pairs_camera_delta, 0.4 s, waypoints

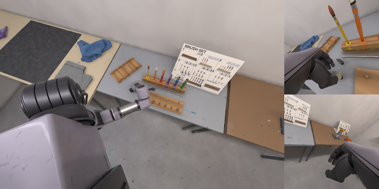R 388 410 444, 0 37 93, 90 -40 16, 24, tips 15 27 124, 22 66 125, 5 66 125, -11 40 66, -27 38 60. L -23 -39 906, 0 37 93, 38 86 -34, 29, tips 15 -25 124, 22 -69 125, 5 -69 125, -11 -40 66, -27 -38 59. Base. Head 64 68. Camera 1684, 0 -37 -93

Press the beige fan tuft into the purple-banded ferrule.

R: position x=+0 y=-1 z=+0 grip=+1 thumb thumb_x=+0 thumb_y=-2 thumb_z=+0 index index_x=+0 index_y=+0 index_z=+0 middle middle_x=+0 middle_y=+1 middle_z=+0 ring ring_x=+0 ring_y=+0 ring_z=+0 little little_x=+0 little_y=+0 little_z=-1 | L: position x=-2 y=+2 z=+6 rotation rx=+0.0 ry=+0.1 rz=-0.2 grip=+1 thumb thumb_x=+0 thumb_y=+0 thumb_z=+0 index index_x=+0 index_y=+1 index_z=+0 middle middle_x=+0 middle_y=+0 middle_z=+0 ring ring_x=+0 ring_y=+0 ring_z=-1 little little_x=+0 little_y=+0 little_z=+0 | base forward=+0 left=+0 turn_left=+0.0
